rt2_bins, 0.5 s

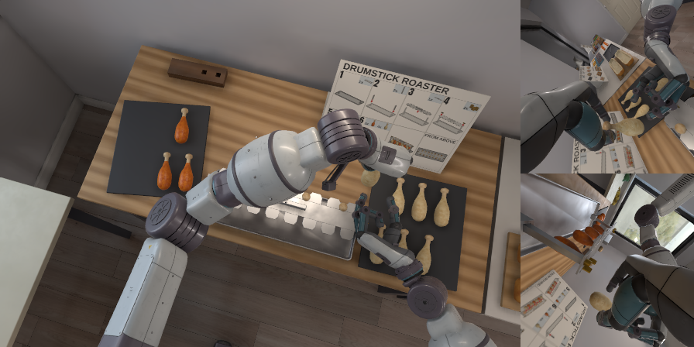R 701 -219 243, 98 16 -6, -16 99 1, 29, tips 21 24 153, 22 92 155, 9 54 86. L 777 -185 328, 35 -3 -94, -1 100 -3, 7, tips 22 -38 153, 24 -78 155, 9 -54 80. Base. Camera 418 12 1216, 27 8 -96, 28 -96 0

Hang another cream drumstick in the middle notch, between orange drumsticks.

0 146 59 94 120 196 119 181 128 126 128 128 130 128 128 128 130 119 196 94 134 110 147 255 128 128 128 128 128 128 128 128 128 128 128 128
